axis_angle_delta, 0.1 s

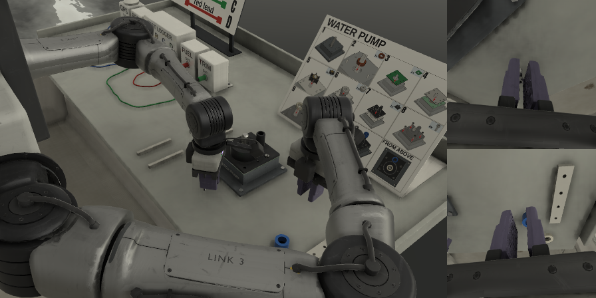R 520 -251 109, 0 0 -100, 13 -99 0, 15. L 410 -59 44, 0 0 -100, -75 -67 1, 9. Base. Camera 31 -610 687, 47 62 -64, 80 -59 1

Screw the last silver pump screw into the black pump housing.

right position: 0.1 0.0 0.0
left position: 2.4 -0.6 3.9; rotation: -0.02 0.01 1.00 0.6; gripper: 0.0
base: 0.0 0.0 0.0
